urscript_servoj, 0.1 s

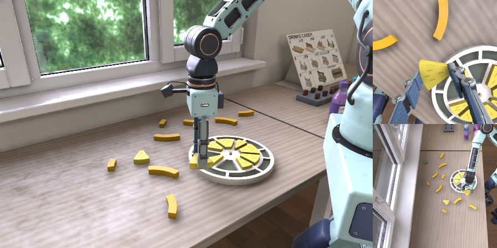R joints -109 -54 -117 130 -73 49 17, 375 -116 86, 0 0 -100, 44 -90 0, 53. Torso joints 353. Base. Camera 192 501 466, 31 -85 -42, -94 -34 0
servoj([-1.8938, -0.9406, -2.0378, 2.2610, -1.2732, 0.8584, 0.2932])
rq_move(157)
set_torso([0.353])
set_base([0.000, 0.000, 0.0000])

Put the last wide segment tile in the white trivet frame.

servoj([-1.8032, -0.9094, -2.0533, 2.2935, -1.2694, 0.8246, 0.3622])
rq_move(168)
set_base([0.000, 0.000, -0.0002])
